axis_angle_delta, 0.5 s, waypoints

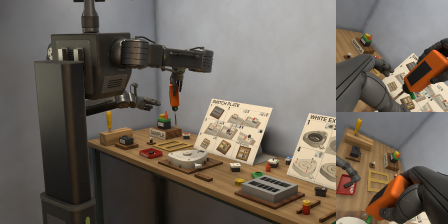R 592 47 351, -4 2 -100, 69 73 -1, 36, tips 12 17 105, 17 67 107, 3 66 105, -10 65 102, -23 66 92. L 521 86 306, 65 -72 -26, -71 -69 13, 70, tips 13 2 105, 20 -81 106, 6 -81 105, -8 -33 55, -18 -33 50. Base. Camera -1007 -1252 669, 75 63 -20, 64 -77 -3

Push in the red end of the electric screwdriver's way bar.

right position: 2.0 1.8 0.1; rotation: -0.01 -0.10 0.99 3.3; gripper: 2.1; thumb: -0.1 3.1 -1.1; index: 0.0 -0.5 0.0; middle: 0.1 -2.1 -0.8; ring: 0.1 -0.5 -0.1; little: 0.0 0.0 0.0
left position: -3.8 3.2 0.5; rotation: 0.67 -0.74 -0.02 11.3; thumb: 0.0 0.0 0.0; index: 0.0 0.0 -0.1; middle: 0.0 0.0 0.0; ring: 0.0 0.0 0.0; little: 0.0 0.0 0.0
base: 0.0 0.0 0.0
